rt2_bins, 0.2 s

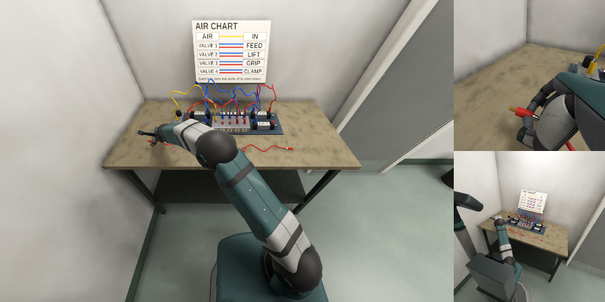R 593 567 895, -6 60 -80, 100 9 -1, 1, tips 17 35 105, 18 58 108, 6 45 61. Base. Head 0 49. Camera 18 173 1473, 66 0 -75, -1 -100 0

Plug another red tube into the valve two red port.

0 130 119 138 121 122 133 255 128 128 128 128 128 128 128 128 128 128 128 128 128 128
